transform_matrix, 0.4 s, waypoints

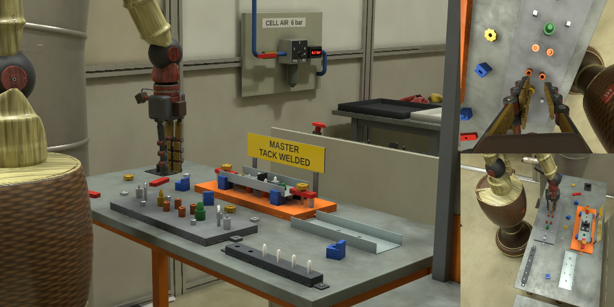R 425 54 130, 2 0 -100, -85 -53 -1, 26. Base. Camera -263 -1592 530, 45 87 -20, 89 -46 0
matrix: 0.526 -0.850 0.015 0.425 -0.850 -0.526 0.000 0.054 0.008 -0.013 -1.000 0.130; gripper: 0.026
base: 0.000 0.000 0.000

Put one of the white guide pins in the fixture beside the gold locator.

matrix: 0.859 -0.512 0.000 0.442 -0.512 -0.859 -0.001 -0.094 0.001 0.001 -1.000 0.122
